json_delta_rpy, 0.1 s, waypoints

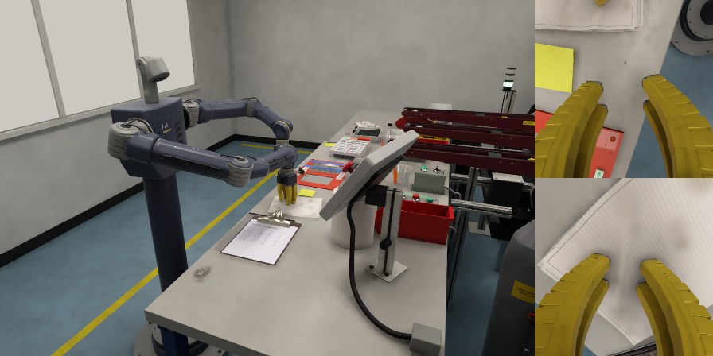R 556 207 873, 0 0 -100, 77 -64 0, 31. L 493 353 951, 6 -25 -97, -97 -22 0, 42. Camera 973 -1339 1661, -29 88 -38, 95 31 -3

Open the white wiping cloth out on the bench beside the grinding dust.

{"right": {"position": {"x": 0.0, "y": 0.1, "z": -1.9}, "rotation": {"roll": 0.0, "pitch": -0.1, "yaw": 0.0}, "grip": 0.27}, "left": {"position": {"x": 0.8, "y": 0.4, "z": 0.6}, "rotation": {"roll": 0.0, "pitch": 0.3, "yaw": 0.6}, "grip": 0.37}}
